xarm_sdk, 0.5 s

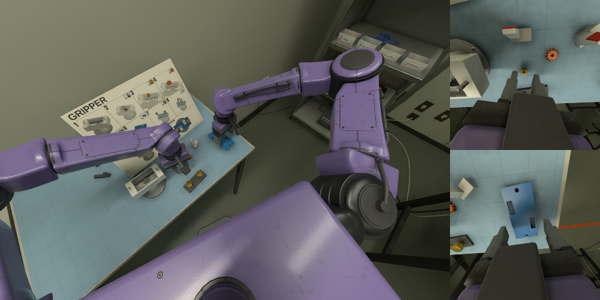R 473 -203 52, 0 0 -100, 38 -92 0, 76. L 419 17 41, 0 0 -100, 4 -100 0, 32. Camera 110 -29 627, 45 -22 -87, -44 -90 0
right.set_servo_cartesian([472.6, -203.1, 51.8, -179.9, 0.0, 22.4])
right.set_gripper_position(688)
left.set_servo_cartesian([419.1, 16.9, 41.4, -180.0, 0.2, 2.0])
left.set_gripper_position(288)

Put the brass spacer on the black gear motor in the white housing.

right.set_servo_cartesian([472.9, -203.2, 51.9, -180.0, -0.1, 22.4])
left.set_servo_cartesian([420.7, 19.7, 23.2, -180.0, 0.2, 2.0])
